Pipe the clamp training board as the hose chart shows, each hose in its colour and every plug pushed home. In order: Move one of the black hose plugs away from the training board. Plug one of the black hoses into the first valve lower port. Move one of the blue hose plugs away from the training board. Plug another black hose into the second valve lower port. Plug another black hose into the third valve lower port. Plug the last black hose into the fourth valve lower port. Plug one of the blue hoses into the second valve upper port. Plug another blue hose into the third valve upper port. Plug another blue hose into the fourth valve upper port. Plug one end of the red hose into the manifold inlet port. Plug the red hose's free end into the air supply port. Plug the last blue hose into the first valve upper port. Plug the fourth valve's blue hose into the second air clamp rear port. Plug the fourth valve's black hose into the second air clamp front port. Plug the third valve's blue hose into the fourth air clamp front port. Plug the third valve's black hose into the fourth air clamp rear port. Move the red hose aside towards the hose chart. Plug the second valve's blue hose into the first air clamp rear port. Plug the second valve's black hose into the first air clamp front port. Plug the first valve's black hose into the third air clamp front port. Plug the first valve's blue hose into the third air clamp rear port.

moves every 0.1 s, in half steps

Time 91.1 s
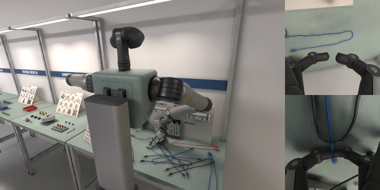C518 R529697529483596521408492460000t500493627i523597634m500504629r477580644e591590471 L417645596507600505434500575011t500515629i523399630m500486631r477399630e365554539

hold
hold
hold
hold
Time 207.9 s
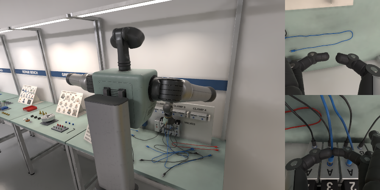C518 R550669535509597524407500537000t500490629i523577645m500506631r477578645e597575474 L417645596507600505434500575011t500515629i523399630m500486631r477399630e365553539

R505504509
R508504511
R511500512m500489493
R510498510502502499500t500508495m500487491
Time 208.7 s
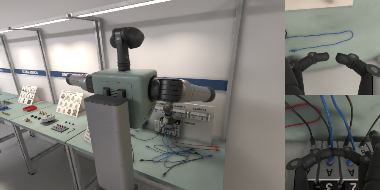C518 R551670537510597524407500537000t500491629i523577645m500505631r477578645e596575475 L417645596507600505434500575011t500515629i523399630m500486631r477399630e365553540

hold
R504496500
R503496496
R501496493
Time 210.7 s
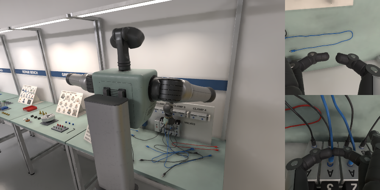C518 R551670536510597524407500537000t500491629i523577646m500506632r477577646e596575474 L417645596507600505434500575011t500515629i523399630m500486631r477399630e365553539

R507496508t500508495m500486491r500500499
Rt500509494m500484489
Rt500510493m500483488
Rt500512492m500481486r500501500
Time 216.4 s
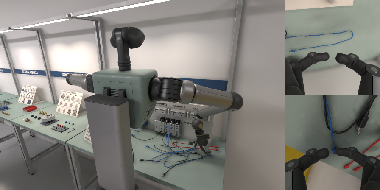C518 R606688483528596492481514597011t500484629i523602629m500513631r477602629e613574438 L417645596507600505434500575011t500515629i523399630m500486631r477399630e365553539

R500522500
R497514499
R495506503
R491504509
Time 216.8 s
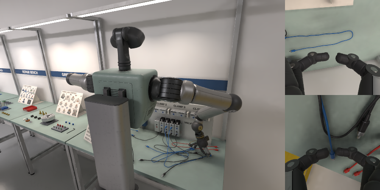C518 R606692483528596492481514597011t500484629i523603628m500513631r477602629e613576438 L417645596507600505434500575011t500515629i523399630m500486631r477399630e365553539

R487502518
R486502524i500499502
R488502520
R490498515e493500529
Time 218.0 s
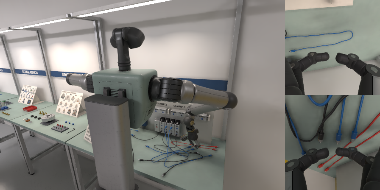C518 R590685502524597509461502592011t500484629i523600632m500513631r477602629e611576446 L417645596507600505434500575011t500515629i523399630m500486631r477399630e365553539

R464504533512482505500i500503497e497500511
R477506521509488504500i500502498
R489504508
hold
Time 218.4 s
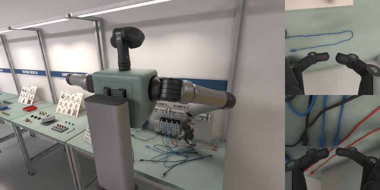C518 R584686507521596517452495588011t500484629i523602629m500513631r477602629e610576447 L417645596507600505434500575011t500515629i523399630m500486631r477399630e365553539

hold
R501500497500498500500
hold
hold
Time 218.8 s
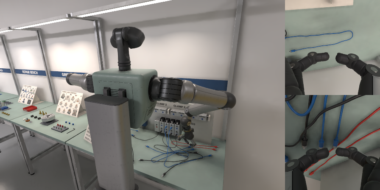C518 R584687507520596517451495587011t500484629i523602629m500513631r477602629e610576447 L417645596507600505434500575011t500515629i523399630m500486631r477399630e365553539

R493508504500510500500
R487518509500520500500
R485528510500524500500
R485534510500524500500
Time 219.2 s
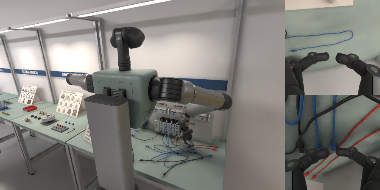C518 R582690509522597514462495592011t500484629i523602629m500513631r477602629e607580452 L417645596507600505434500575011t500515629i523399630m500486631r477399630e365553539

R489532506500514500500
R498524501502504499500
R503518496
R501512497
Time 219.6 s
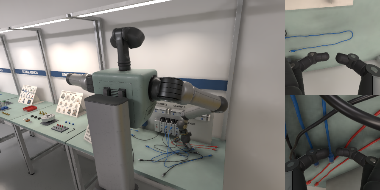C518 R581696511524596513468495595011t500485628i523603629m500513631r477602629e605584454 L417645596507600505434500575011t500515629i523399630m500486631r477399630e365553539

R498510496
R499508498t500501501m500498500
Rt500503501m500495500
hold
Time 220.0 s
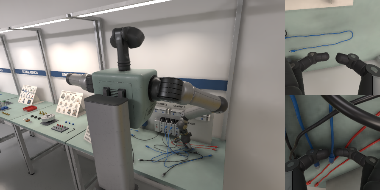C518 R581696511524596513468495595008t500486627i523603629m500512630r477602629e604584454 L417645596507600505434500575011t500515629i523399630m500486631r477399630e365553540

Rt500503502m500496501
Rt500503502m500496501
Rm500496501
Rt500503501m500495500
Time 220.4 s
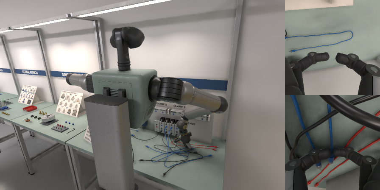C518 R581696511524596513468495595001t500489628i523603629m500507630r477602629e604584454 L417645596507600505434500575011t500515629i523399630m500486631r477399630e365553540

Rt500503501m500495500
Rt500499501m500495500
Rt500501500i500499501m500497498
Rt500506497i500495504m500489493r500495504
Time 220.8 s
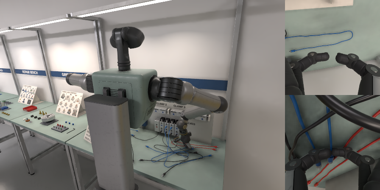C518 R581696511524596513468495595000t500489628i523603629m500505631r477602629e604584454 L416645596507600505434500575011t500515629i523399630m500486631r477399630e365553540

Rt500511494i500494505m500484488r500494505
Rt500512493i500494505m500482487r500494505
Rt500511494i500494505m500483488r500494505
Rr500494505
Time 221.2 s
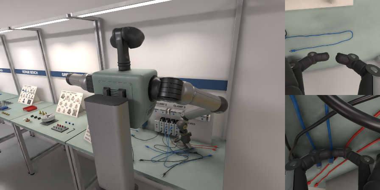C518 R581696511523596513468495595000t500490627i523602630m500504630r477596635e604584454 L417645596507600505434500575011t500515629i523399630m500486631r477399630e365553540

Ri500494505r500493505
Rr500493504
Ri500494505r500494504
Rr500493504
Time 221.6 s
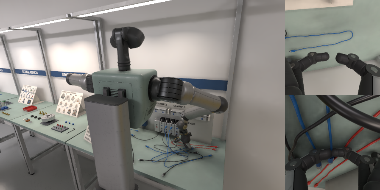C518 R581696511523596514468494595000t500490627i523601630m500504630r477588640e605584454 L417645596507600505434500575011t500515629i523399630m500486631r477399630e365553540

Rr500493504
Rr500496502
Ri500494505r500496502
Rm500482487
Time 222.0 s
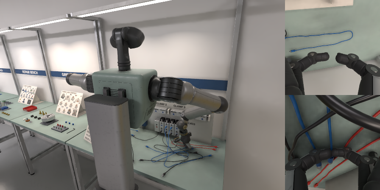C518 R581696511523596514468494595000t500490627i523601631m500504630r477584642e605584454 L417645596507600505434500575011t500515629i523399630m500486631r477399630e365553540

Ri500494505r500496502
R498506492
R487500489
R474494485t500511494i500494505r500496502
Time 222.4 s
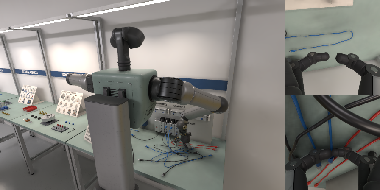C518 R581696511523596514468494595000t500490627i523600631m500504630r477583643e605584454 L417645596507600505434500575011t500515629i523399630m500486631r477399630e365553540

R460484481i500494505
R455466479i500494505r500497501e496492518
R467434486500500500500i500494505m500482487e504474516
R486408492i500494504r500498501
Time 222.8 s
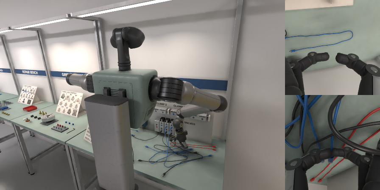C518 R572688507523596514468494595000t500491628i523593637m500505630r477578645e605582456 L417645596507600505434500575011t500515629i523399630m500486631r477399630e365553539

R502396492501502502500t500511493m500481486
R510396493502502504500i500497502e525432496
R509398495504500507500i500497502e528408496
R498410501506492511500e525418484
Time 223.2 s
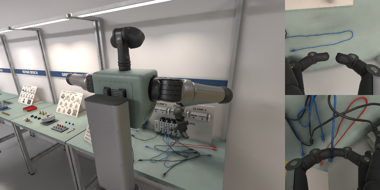C518 R572666506520597516469491595000t500491628i523587641m500505630r477578645e610568454 L417645596507600505434500575011t500515629i523399630m500486631r477399630e365553539

R478444510505482518500i500499501e518454474
R460478519504472520500e510492476
R453500523503468519500i500501499e503518485
R453512523503466519500t500510494i500502499m500483488e495520496
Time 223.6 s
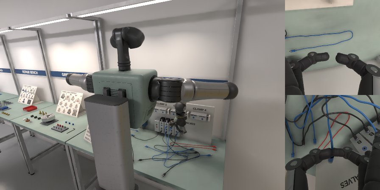C518 R564659510504598521453483587000t500491628i523586642m500505630r477578646e613564449 L417645596507600505434500575011t500515629i523399630m500486631r477399630e365553539

R459516525502464517500t500508496m500486491r500499500
R465514524504464511500i500499500
R475512521506466506500t500509494i500499500m500484489
R487512518507466501500t500508495i500499500m500486490
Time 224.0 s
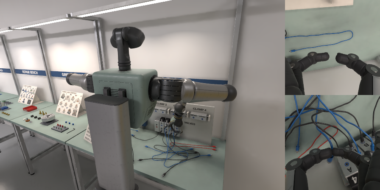C518 R556663516490597522434476571000t500491628i523586642m500505631r477576646e612566450 L417645596507600505434500575011t500515629i523399630m500486631r477399630e365553539

R497510515510468497500t500509495i500496502m500485490
R505508513512470493500t500508495i500495503m500486490r500501500
R511506512514470492500t500506497i500494503m500489493
R514508513514472492500m500490494
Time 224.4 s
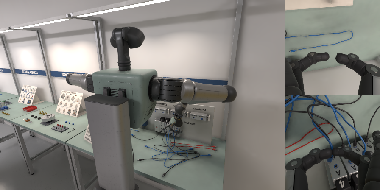C518 R557665520488595528418475551000t500490628i523582644m500505631r477577645e612567449 L417645596507600505434500575011t500515629i523399630m500486631r477399630e365553539

R514510513513478495500m500489493
R513512516511482496500i500498501m500490493
R514516517
R511518517504496498500
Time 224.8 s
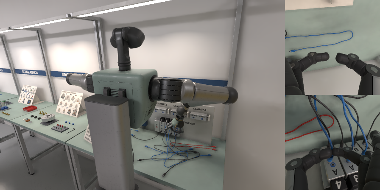C518 R559667524487594533411474537000t500490629i523579645m500505631r477578646e612569448 L417645596507600505434500575011t500515629i523399630m500486631r477399630e365553539

R507510508
R502502499
Re499492507
hold
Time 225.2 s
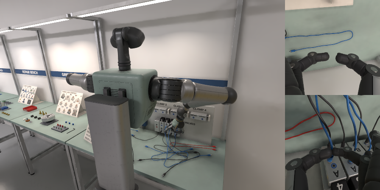C518 R560669526487593534410475536000t500490629i523578645m500505631r477577646e612569449 L417645596507600505434500575011t500515629i523399630m500486631r477399630e365553539

hold
hold
R498498505
R494496515
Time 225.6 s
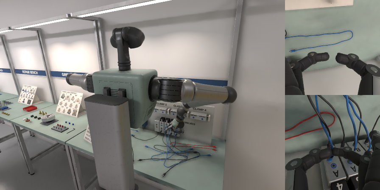C518 R560669526487593534410475536000t500490629i523578645m500505631r477577646e612569450 L417645596507600505434500575011t500515629i523399630m500486631r477399630e365553539

R493494517
R495494516
R499498514
R504504511
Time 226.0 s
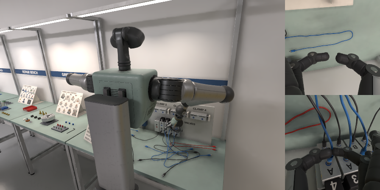C518 R559669530487593533410475536000t500490629i523578645m500505631r477577646e610569453 L417645596507600505434500575011t500515629i523399630m500486631r477399630e365553539

R508504511
R511500512500500500500m500488492
Rt500508496m500486491
R508496507t500509495m500485490
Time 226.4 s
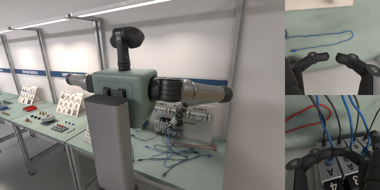C518 R560669532487594533410475536000t500491629i523578645m500505631r477577646e610569454 L416645595507600505434500575011t500515629i523399630m500486631r477399630e365553539

Rt500510494m500483488
Rt500511493m500481486
Rt500512492m500479485
hold
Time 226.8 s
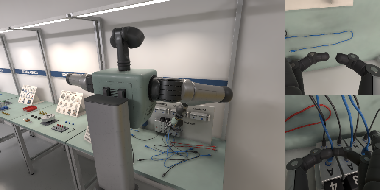C518 R560669532487594533410475536000t500491629i523578645m500505631r477577646e610569454 L417645596507600505434500575011t500515629i523399630m500486631r477399630e365553540

R510498506
R514498504
R516498505
R518496508
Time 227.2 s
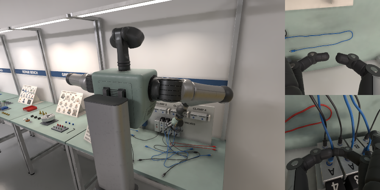C518 R560669531487594533410475536000t500492629i523578645m500505631r477577646e610569454 L416645596507600505434500575011t500515629i523399630m500486631r477399630e365553540

R519496515
R519496522
R517494527
R515494528
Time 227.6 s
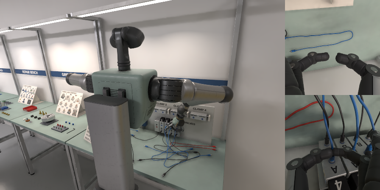C518 R562669533487594532410475536000t500492629i523578645m500505631r477577646e610569454 L417645595507600506434500575011t500515629i523399630m500486631r477399630e365553540

R517496527
R518496529
hold
hold
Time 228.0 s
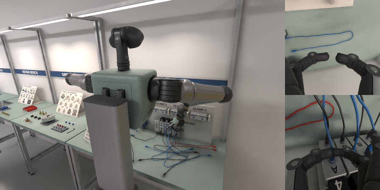C518 R562670533486594532410475536000t500492628i523578645m500505631r477577646e609569455 L416645595507600506434500575011t500515629i523399630m500486631r477399630e366553540

hold
hold
R508494511
R501492497m500480486r500500499
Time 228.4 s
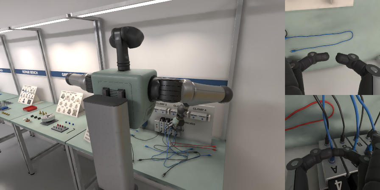C518 R562669532487594533410475536000t500491629i523578645m500505631r477577646e610569454 L416645595507600506434500575011t500515629i523399630m500486631r477399630e366553540

R500496496t500507494i500506496m500486490r500507496
Rt500500497i500514492m500498496r500517490
Rt500495499i500519488m500508499r500523486
Rt500494500i500516489m500509500r500517489
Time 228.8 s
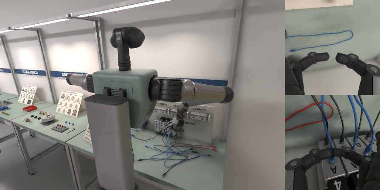C518 R562669532487594533410475536000t500490628i523587640m500506630r477588640e610569453 L417645596507600505434500575011t500515629i523399630m500486631r477399630e365553540

Rt500494501i500512491m500509501r500510492
R501498497t500497501m500504501r500504496
Rm500501500r500502498
R500496496i500501499
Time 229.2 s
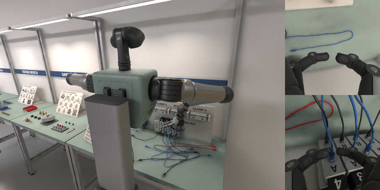C518 R562669532487593533410475536012t500485629i523602630m500514631r477599632e610569453 L417645596507600505434500575011t500515629i523399630m500486631r477399630e365553539

R501488490m500499500r500502498
R503478485500498500500r500504496
R508474477502492499500
R516480471504486498500r500503498
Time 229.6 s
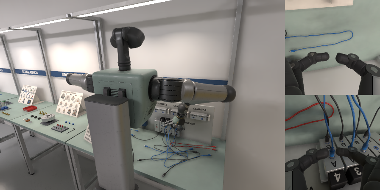C518 R563665530487593533409475534011t500484629i523602629m500514631r477599632e612567450 L417645596507600505434500575011t500515629i523399630m500486631r477399630e365553539

R523496467504478498500
R530512468505472497500r500503497
R533520468507468496500e510494465
R533524468507466496500
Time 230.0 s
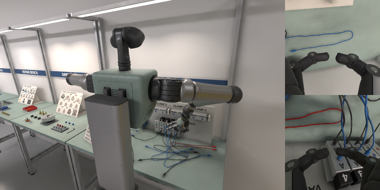C518 R569667523482592534404476514011t500484629i523602629m500513631r477602630e615565441 L417645596507600505434500575011t500515629i523399630m500486631r477399630e365553539

R538524470507468496500
R542524468507468496500
R547522465507468496500
R554522461509468495500
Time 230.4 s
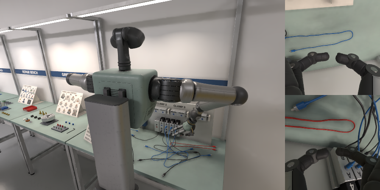C518 R578672517477591533403480488011t500484629i523602629m500513631r477603629e616565433 L417645596507600505434500575011t500515629i523399630m500486631r477399630e365553539

R560520460509468495500
R567518459508470493500
R573514463507470492500e503488480
R576514463507470492500
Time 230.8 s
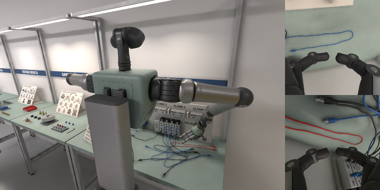C518 R592676508473591533408486465011t500484629i523602629m500513631r477603629e617564426 L417645596507600505434500575011t500515629i523399630m500486631r477399630e365553539

R578512471508468493500
R573512479506468494500
R574512489503468494500
R569512497502468495500
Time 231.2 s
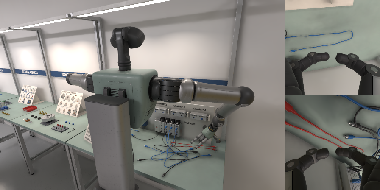C518 R609679504470590530418492443011t500484629i523602629m500513631r477603629e617563427 L417645596507600505434500575011t500515629i523399630m500486631r477399630e365553539

R561514503502470495500
R549518503500476496500
R528524501501486497500
R511526499501494497500
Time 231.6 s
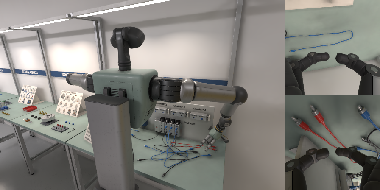C518 R620683504467591525430494429011t500484629i523602629m500513631r477603629e616565436 L417645596507600505434500575011t500515629i523399630m500486631r477399630e365553539

R501518497
R499504498
R499498498500500500500
R499498498
